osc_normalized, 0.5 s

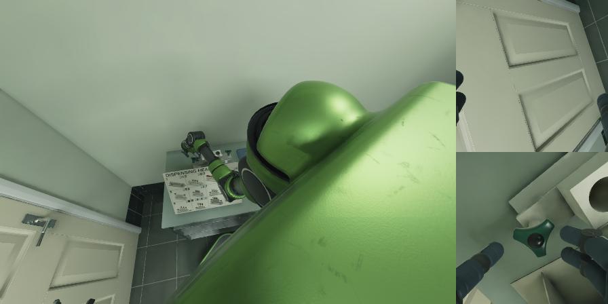R 605 -350 141, 0 -1 -100, -94 -34 0, 56, tips 0 -37 146, 12 35 147, -12 36 146. L 427 422 184, 68 18 -71, -68 -18 -71, 126, tips 0 75 145, 12 -74 147, -12 -74 147. Base. Head -52 55. Camera 78 -57 994, 35 -45 -82, -79 -61 0

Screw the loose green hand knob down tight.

[-0.007, 0.010, -0.004, 0.005, -0.002, 0.543, 0.12, 0.000, 0.000, 0.000, 0.000, 0.000, 0.000, 0.000, 0.000, 0.000, 0.000, 0.000, 0.000, 0.000, 0.000, 0.000, -1.00, 0.000, 0.000, 0.000, 0.000, 0.000, 0.000, 0.000, 0.000, 0.000, 0.000, 0.000, 0.000, 0.000, 0.000]
